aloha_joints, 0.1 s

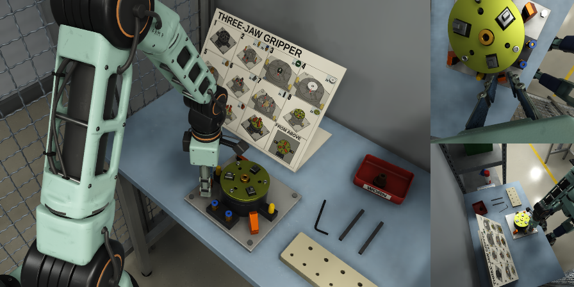R joints -24 27 -10 124 10 29 61, 409 104 54, 0 0 -100, -82 -58 0, 32. Torso joints 405. Base. Camera -28 -317 867, 50 45 -74, 67 -74 1
[-0.426, 0.478, -0.183, 2.168, 0.175, 0.508, 1.063, 0.23, 0.405, 0.000, 0.000, 0.000]

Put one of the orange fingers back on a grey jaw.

[-0.421, 0.490, -0.178, 2.171, 0.181, 0.491, 1.058, 0.23, 0.405, 0.000, 0.000, 0.000]
